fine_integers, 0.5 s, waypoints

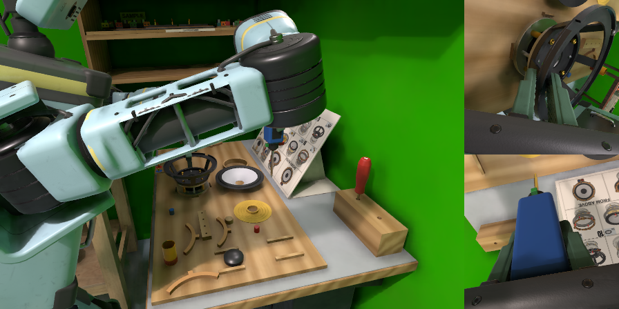R 552 -166 281, 26 -8 -96, 35 94 1, 42. L 449 161 99, -27 -66 -70, -26 -65 71, 14. Base. Camera 72 -657 505, 52 75 -42, 81 -58 -3
55205,-16601,28076,5104,28173,-528,4187,44868,16134,9865,23107,-4476,-1910,1440,0,0,0

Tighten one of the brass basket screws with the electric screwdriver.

46394,228,29613,5019,28137,-619,3198,44852,16184,9850,23212,-4490,-1891,0,1,-5,1
